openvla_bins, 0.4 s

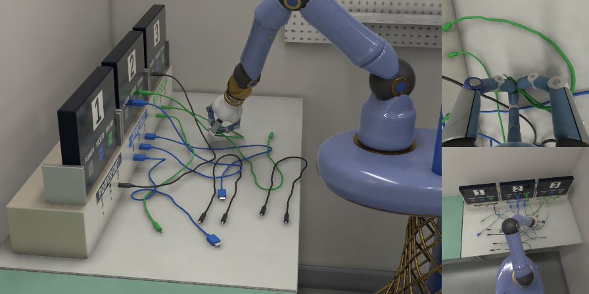R -17 -47 2018, -35 59 73, 54 76 -36, 7, tips 0 -8 129, 11 5 133, -13 4 133. Base. Camera 1645, 1 -91 -42

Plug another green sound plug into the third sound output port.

128 127 130 128 128 128 0 128 131 127 126 126 126 131 126 125 128 128 128
